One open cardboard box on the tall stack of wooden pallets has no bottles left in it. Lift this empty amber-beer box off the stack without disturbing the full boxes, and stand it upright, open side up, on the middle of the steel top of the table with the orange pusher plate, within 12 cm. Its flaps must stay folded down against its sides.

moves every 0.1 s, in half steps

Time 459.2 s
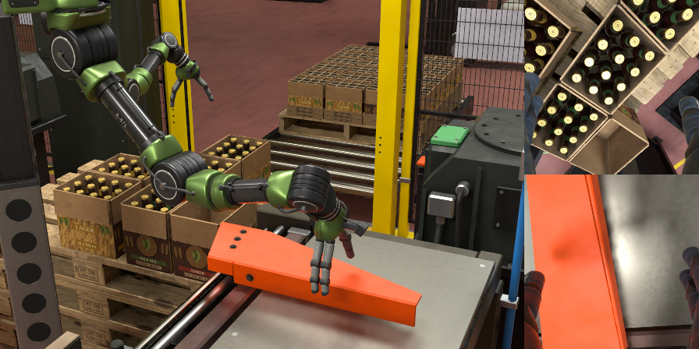C523 R531697585510599502448507415126t500425646i512574647m488574647e447656620 L429697909505600507599494513126t500575645i512426647m488426647e379665824

R498498499t500501500i500499500m500499500 L498498499
R497492510501498498500t500509500i500491500m500491500
R495480524499496498500t500512500i500488500m500488500
R493468546498492493500t500511500i500489500m500489500
R489456568496488491500t500510499i500490499m500490499
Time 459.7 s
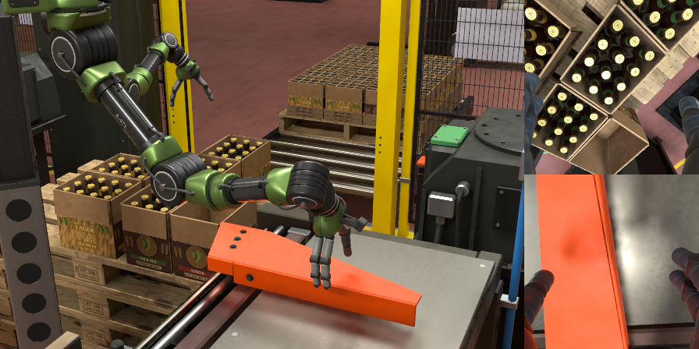C523 R531695588512599502449507414109t500436646i512562647m488562647e447658622 L429697908505600507599494513126t500575645i512426647m488426647e379665824

R486448594495484488500t500511500i500489500m500489500
R480448613496480486500t500511500i500489500m500489500
R476452628496476486500t500512500i500488500m500488500
R471460635498476485500t500511500i500489500m500489500
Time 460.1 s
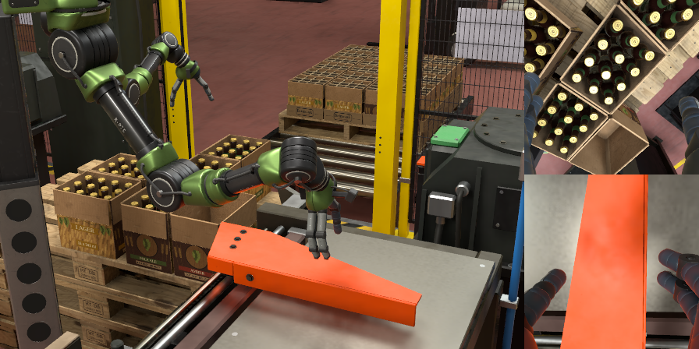C523 R529688602518598500457508410088t500447646i512552647m488552647e443665630 L429697909505600507599494513126t500575645i512426647m488426647e379665824

R470466639498474485500t500511500i500489500m500489500
R468474641500474485500t500511500i500489500m500489500
R467480643500472485500t500508499i500494499m500494499
R467484643502472486500t500503500i500497500m500497500
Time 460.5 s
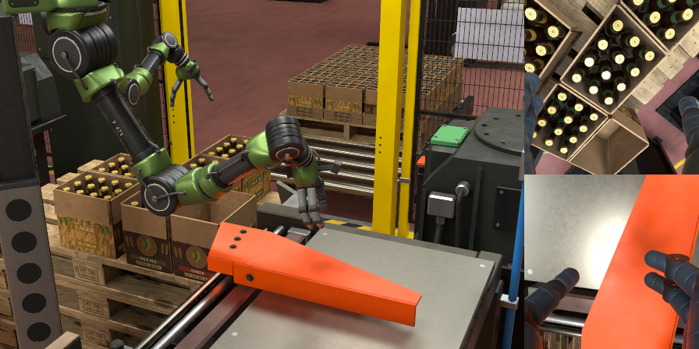C523 R525682627527596502473510404060t500461646i512538647m488538647e437673641 L429697909505600507599494513126t500575645i512426647m488426647e379665824

R467488643502472486500t500507499i500494499m500494499
R467490643503472488500t500517497i500487498m500487498
R465494642503472488500t500506500i500495500m500495500
R466494640503472488500t500496501i500503501m500503501
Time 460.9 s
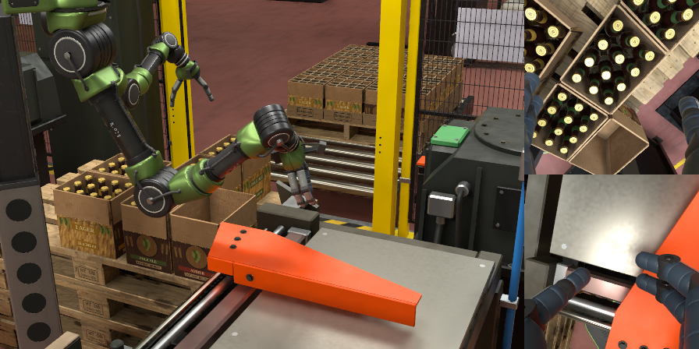C523 R520680650533594507488511401039t500473644i512529645m488529645e431677650 L429697909505600507599494513126t500575645i512426647m488426647e379665824

R464496639501472488500
R462496639501470488500
R458498638501470488500i500502500m500502500
R456498637503470488500
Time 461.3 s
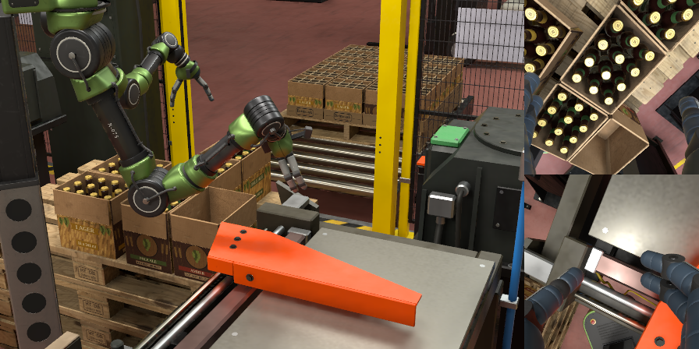C523 R515680673538592513505512401054t500464646i512536647m488536647e425681657 L429697909505600507599494513126t500575645i512426647m488426647e379665824

R452500636503470490500
R451500636503470490500
R449502635503468490500
R447504635503468490500
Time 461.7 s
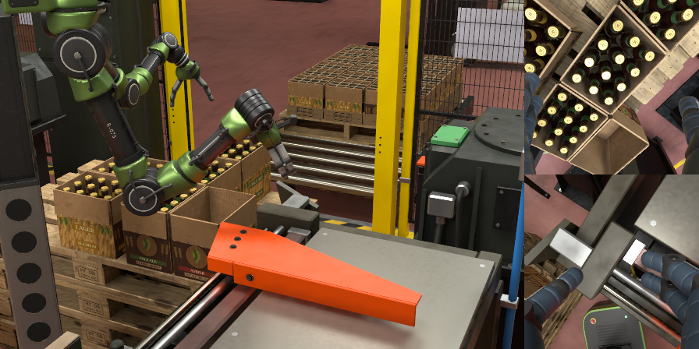C523 R509680693540590519519512403055t500464646i512536647m488536647e419683663 L429697909505600507599494513126t500575645i512426647m488426647e379665824

R445506632503468490500
R443508631503468490500
R442510629503468490500
R442514629503468488500
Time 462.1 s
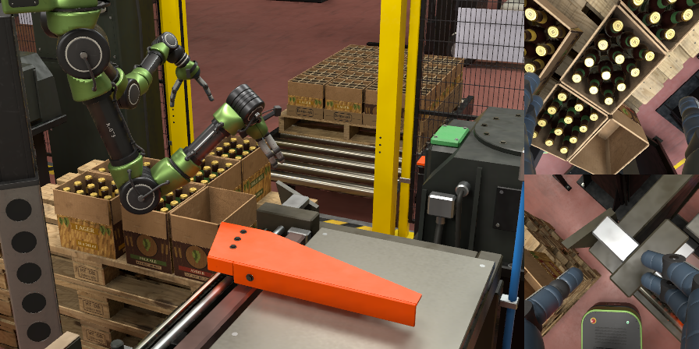C523 R499681717541587527539510408055t500464646i512536647m488536647e415684668 L429697909505600507599494513126t500575645i512426647m488426647e379665824

R440518628503468488500
R442522629503468488500
R442528629503468490500
R443534627505466491500
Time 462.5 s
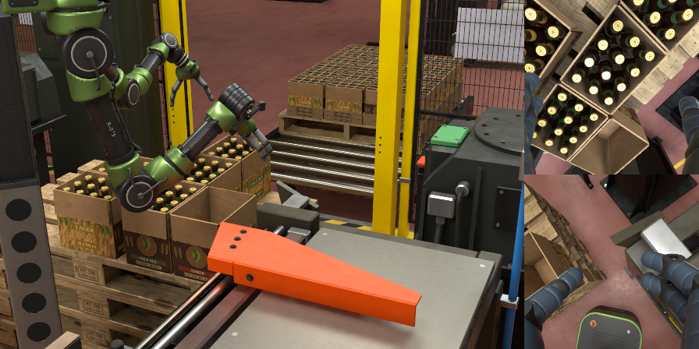C523 R491685739541584535555508417055t500464646i512536647m488536647e412684672 L429697909505600507599494513126t500575645i512426647m488426647e379665824

R443540625505468491500
R446546624505468491500
R448552622505470491500
R449560619507470490500
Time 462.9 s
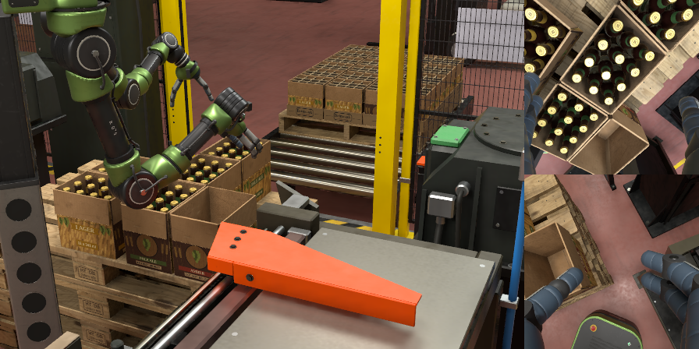C523 R482692759538582543569506428055t500464646i512536647m488536647e410684676 L429697909505600507599494513126t500575645i512426647m488426647e379665824

R452568615507472490500
R453576611507472490500
R457584606507474491500
R457592600507474491500
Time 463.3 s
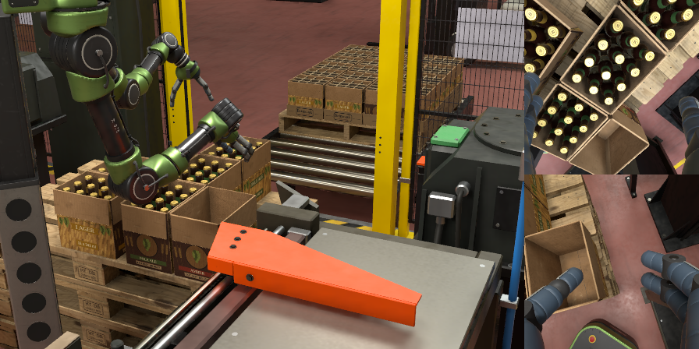C523 R476702776536579550578504438055t500464646i512536647m488536647e410683680 L429697909505600507599494513126t500575645i512426647m488426647e379665824

R462594589507476491500
R465592577507478491500
R472582561505482491500
R477568545504486493500
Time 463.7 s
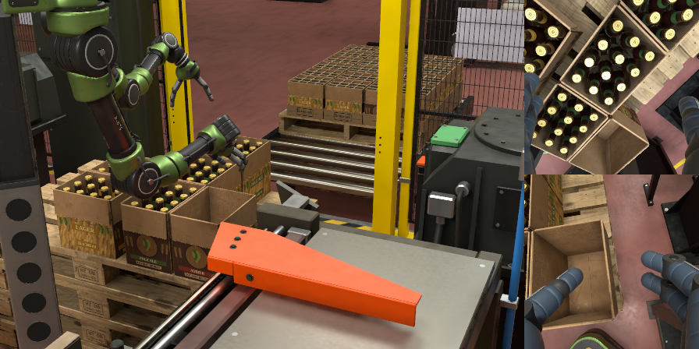C523 R469718792532575557586502450055t500464646i512536647m488536647e411682685 L429697909505600507599494513126t500575645i512426647m488426647e379665824

R484548527
R490526512503496497500
hold
hold
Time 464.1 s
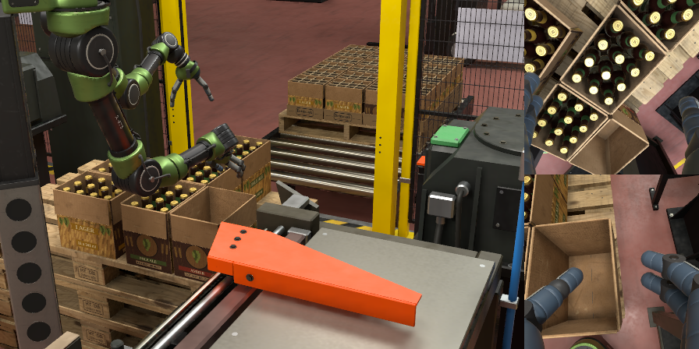C523 R467724796532574559588500453055t500464646i512536647m488536647e411681686 L429697909505600507599494513126t500575645i512426647m488426647e379665824

hold
L499498498
hold
hold
R499496496
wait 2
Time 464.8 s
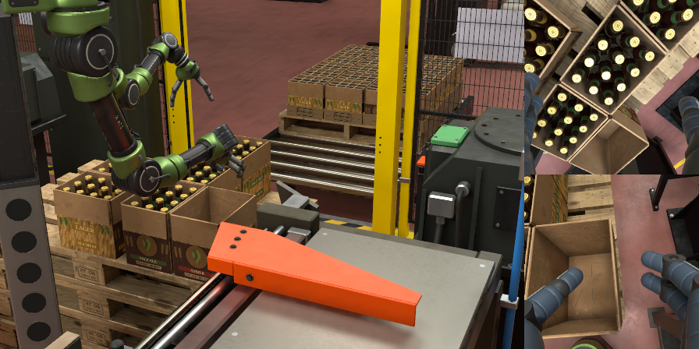C523 R467724796532574560588500453055t500464646i512536647m488536647e411681686 L429697909505600507599494513126t500575645i512426647m488426647e379665824

hold
hold
R499504498 L499502498
R499516498e503516503 L499514498e501516502
R499532498e503534503 L499532498e501534502
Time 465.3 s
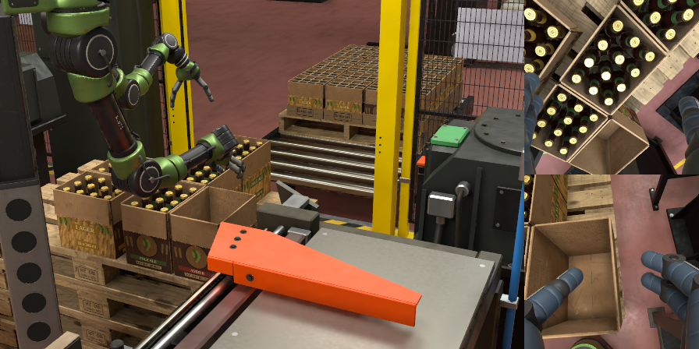C523 R467725796532574560588500453055t500464646i512536647m488536647e411682686 L429699909505600507599494513126t500575645i512426647m488426647e379665824

R499552498e503550503 L499552496e500550500
R499564498e503554503 L499566498e500556500
R498564499e503554503 L499564498e500556500
R499560498e503554503 L499560498e500556500
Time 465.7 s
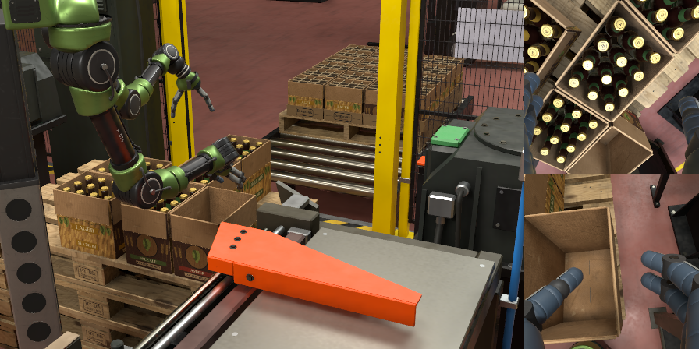C523 R467735796532574560588500453055t500464646i512536647m488536647e411690686 L429709909505600507599494513126t500575645i512426647m488426647e379673824

R499554498e503554503 L499552498e501554502
R499554498e503554503 L497552497e501554502
R499552498e503554503 L499550498e501554502
R499542498e503554503 L499540498e501552504
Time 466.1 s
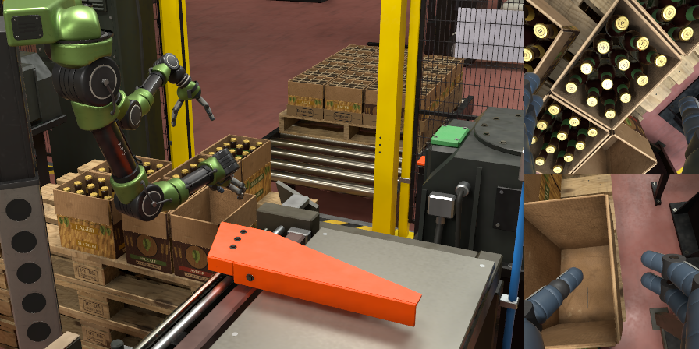C523 R467744796532574560588500453055t500464646i512536647m488536647e411699686 L429718909505600507599494513126t500575645i512426647m488426647e379682823

R499526498e503540503 L499524498e503538505
hold
hold
hold
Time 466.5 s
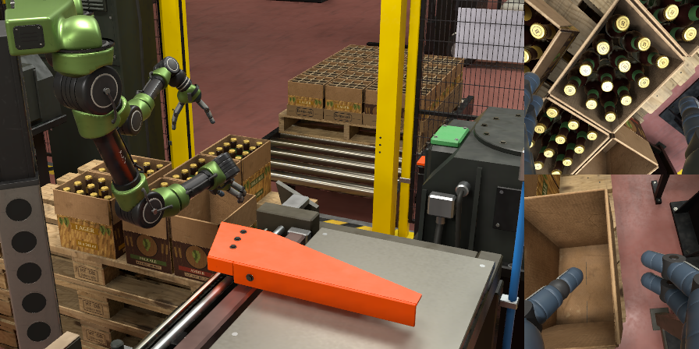C523 R467746796532574560588500453055t500464646i512536647m488536647e411704686 L429720909505600507599494513126t500575645i512426647m488426647e379687824

hold
R501516502499498502500t500505500i500495500m500495500
R504532509498498501500
R506554516495498503500t500505500i500495500m500495500
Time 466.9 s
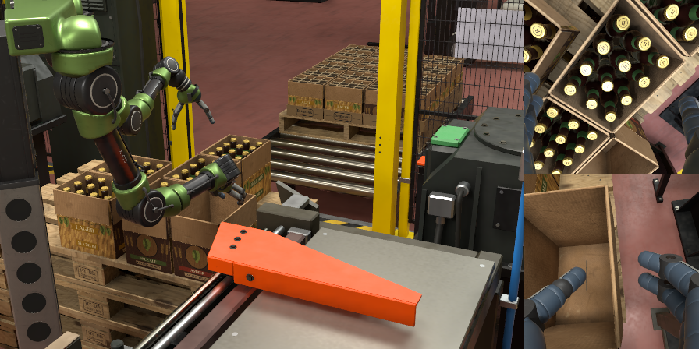C523 R468749797531574559589500454048t500467646i512532647m488532647e412704687 L429720909505600507599494513126t500575645i512426647m488426647e379687824

R507570519t500506500i500495500m500495500
R508582521t500506500i500495500m500495500
R510588522t500506500i500495500m500495500
R511584520t500506500i500495500m500495500
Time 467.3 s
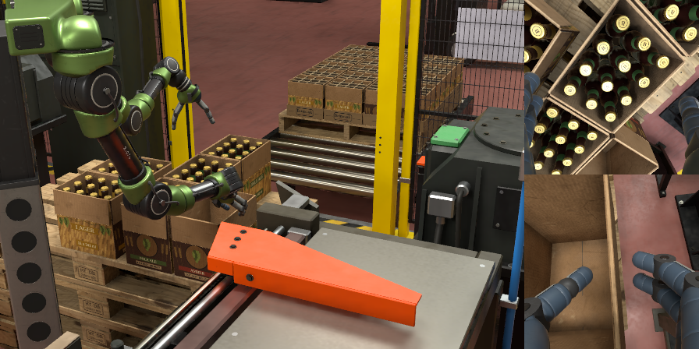C523 R469761800530576558589500454037t500473646i512528647m488528647e416701693 L429720909505600507599494513126t500575645i512426647m488426647e379687824

R510576517t500506500i500495500m500495500
R507560512t500506500i500495500m500495500
R504544509t500506500i500495500m500495500
R503526505t500506500i500495500m500495500
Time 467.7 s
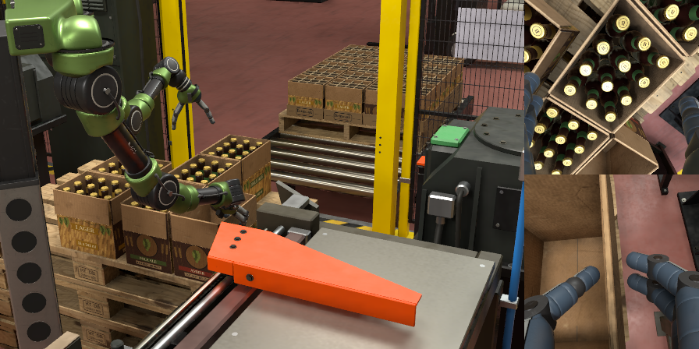C523 R471773803530576558589500454024t500481646i512522647m488522647e420697699 L429720909505600507599494513126t500575645i512426647m488426647e379687824

Rt500506500i500495500m500495500
Rt500506500i500495500m500495500
Rt500506500i500495500m500495500
Rt500506500i500495500m500495500
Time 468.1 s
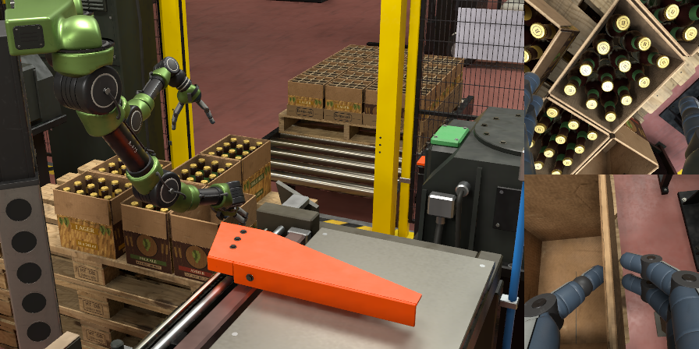C523 R471774804530576558589500454011t500488646i512516647m488516647e421696700 L429720909505600507599494513126t500575645i512426647m488426647e379687824

Rt500506500i500495500m500495500
Rt500501500i500495500m500495500
Ri500494500m500494500
Ri500494500m500500499
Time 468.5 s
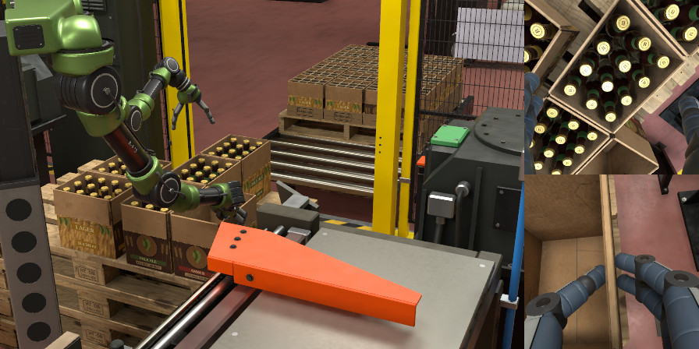C523 R471774804530576558589500454005t500490646i512512647m488512647e421696700 L429720909505600507599494513126t500575645i512426647m488426647e379687824

Ri500494499
Rt500513494i500492496m500492496
Rt500523488i500485492m500482493 L499498498
Rt500531481i500478488m500476489
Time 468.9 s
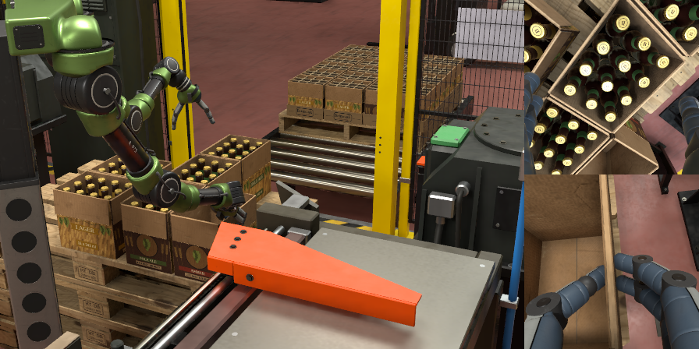C523 R471774804530576558589500454000t500492645i512509647m488509646e421696700 L429720909505600507599494513126t500575645i512426647m488426647e379687824

Rt500528482i500478488m500478490
R499488496
R500472494t500527483i500478488
R500450492501500502500m500478489
R501424490
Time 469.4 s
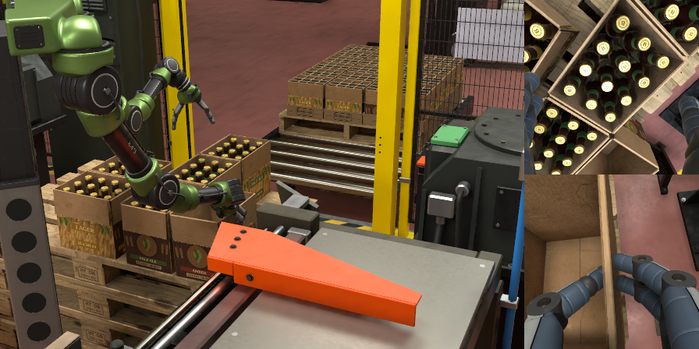C523 R471771803530576558589500454000t500492645i512509646m488509646e420697698 L429720909505600507599494513126t500575645i512426647m488426647e379687824

R501398488503498505500
R503378484502498507500
R503362482504500507500i500480490
R505356483504500507500
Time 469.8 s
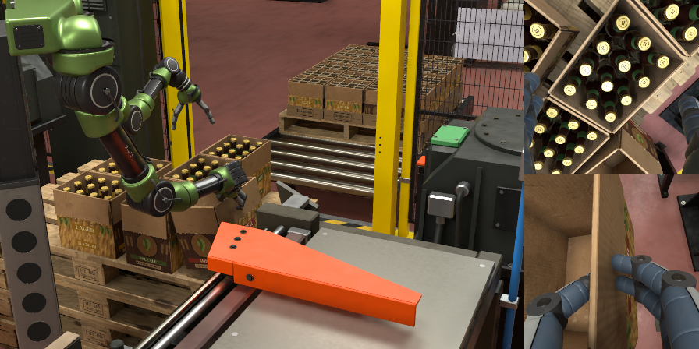C523 R472754801528576559589503454000t500491645i512508645m488509645e418700694 L429720909505600507599494513126t500575645i512426647m488426647e379687824

R505352483504500507500
R505352483504500507500
R505350483504500507500
R505350483506500508500
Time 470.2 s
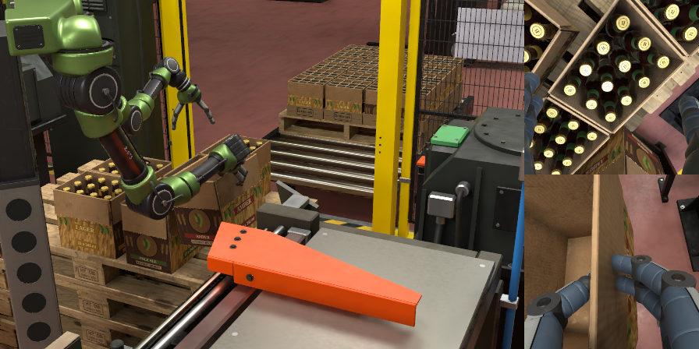C523 R472731799525576560589507454000t500491645i512508645m488509645e418700692 L429720909505600507599494513126t500575645i512426647m488426647e379687824

R505350483506500508500
R506352481504500507500
R504352480504500507500
R503350482504498507500i500481491m500477489
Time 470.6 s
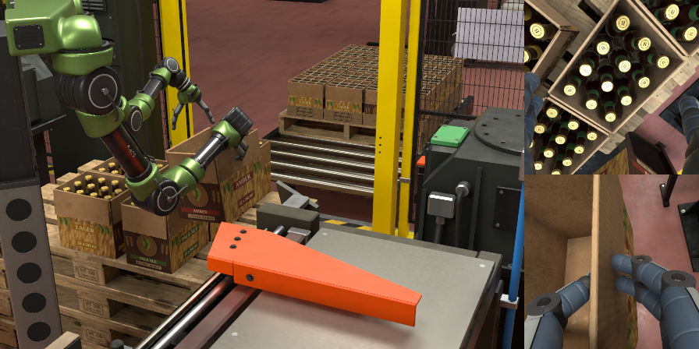C523 R473710797523576561588511454000t500491645i512508645m488509645e422698694 L429720909505600507599494513126t500575645i512426647m488426647e379687824

R505352483504500507500
R507352481504500507500
R509352476504500507500
R512354472504500507500
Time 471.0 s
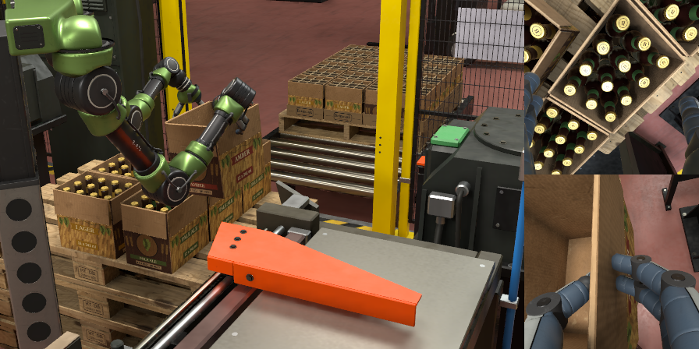C523 R474687794520575563588515454000t500491645i512508646m488509645e429693700 L429720909505600507599494513126t500575645i512426647m488426647e379687824

R516356465506500508500
R522358459504500509500
R526368453504500507500
R530382453504500507500
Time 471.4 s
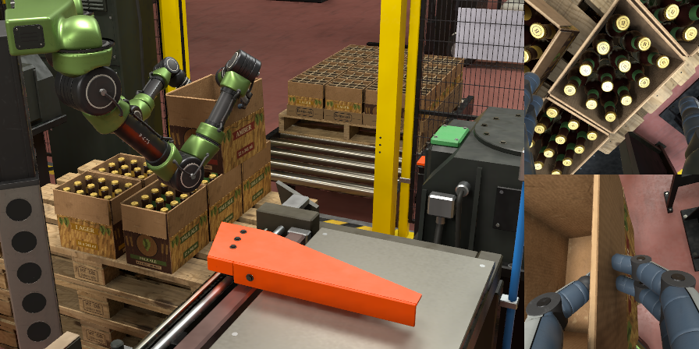C523 R478662789517575564587520455000t500491645i512508646m488509645e439685704 L429720909505600507599494513126t500575645i512426647m488426647e379687824

R524412459
R514446473
hold
hold
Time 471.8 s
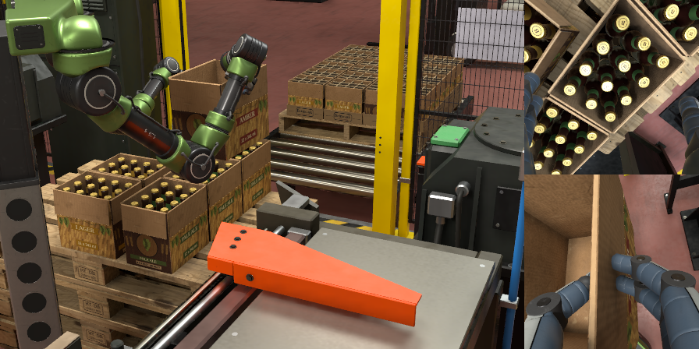C523 R481651784515574565587522455000t500491645i512507646m488509645e445680705 L429720909505600507599494513126t500575645i512426647m488426647e379687824

hold
hold
R517486471501504502500
R535472443501510502500
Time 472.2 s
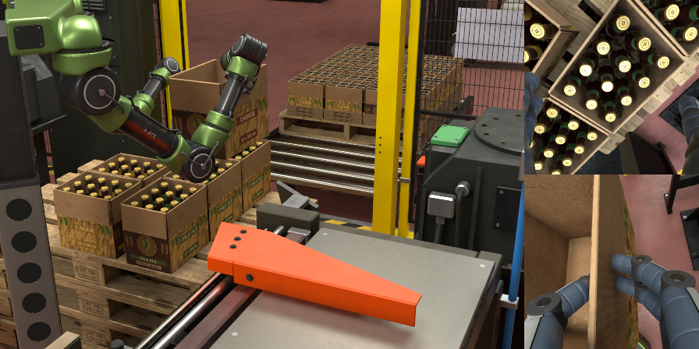C523 R481651783515575565586522455000t500491645i512508646m488509645e445680705 L429720909505600507599494513126t500575645i512426647m488426647e379687824

R556462412501518502500
R568460393502522501500i500482491m500477488
R578464381502526501500
R581468378502526501500
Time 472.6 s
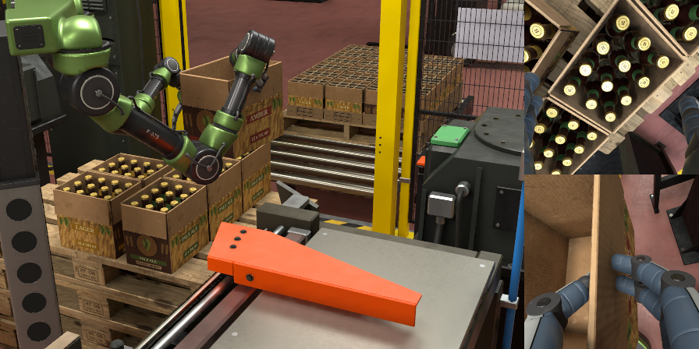C523 R491645768522574563581522446000t500491645i512508646m488509645e452678698 L429720909505600507599494513126t500575645i512426647m488426647e379687824

R582472376502526501500
R582478376499526502500
R582482374500526500500
R584488374499528502500
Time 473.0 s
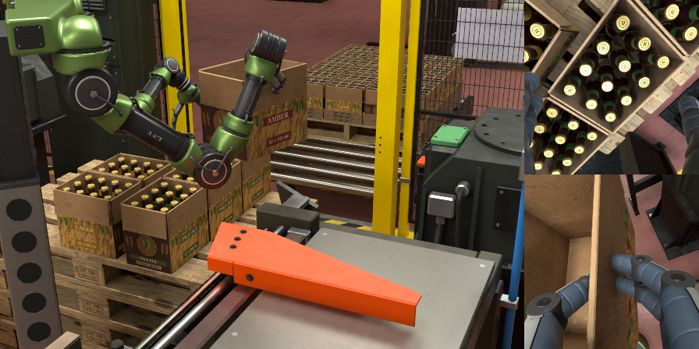C523 R505641749531574559572522435000t500491645i512508646m488509645e458677688 L429720909505600507599494513126t500575645i512426647m488426647e379687824

R584492374500528500500
R584494374502526501500
R580496373500526500500
R579498371500526500500
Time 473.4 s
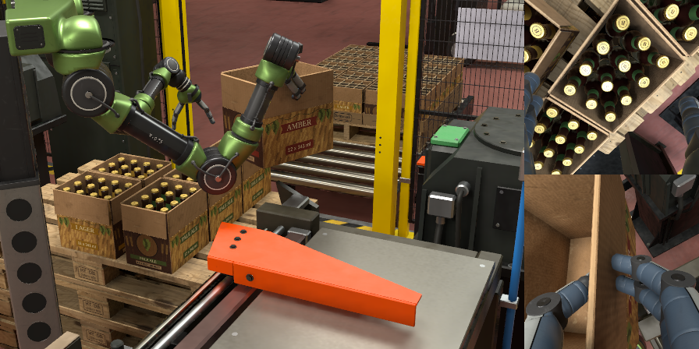C523 R517641732538574555563522426000t500491645i512508646m488509645e463676676 L429720909505600507599494513126t500575645i512426647m488426647e379687824

R576498368500526500500
R572498367502526501500
R565498362502528501500
R559498361502528501500
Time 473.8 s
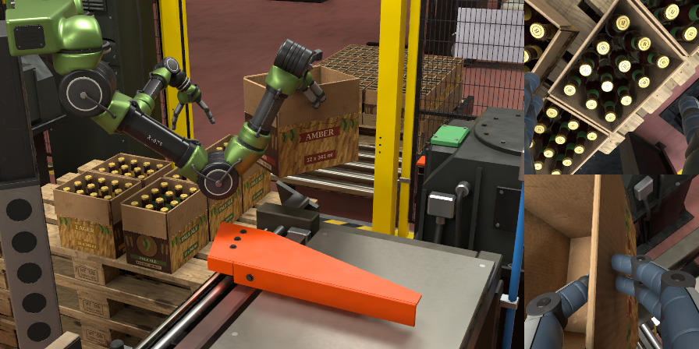C523 R530641711545575549552522418000t500491645i512508646m488509645e465674664 L429720909505600507599494513126t500575645i512426647m488426647e379687824

R554498357500528500500
R548498356500526500500
R542498354500526500500i500483492m500476488
R534498354500526500500
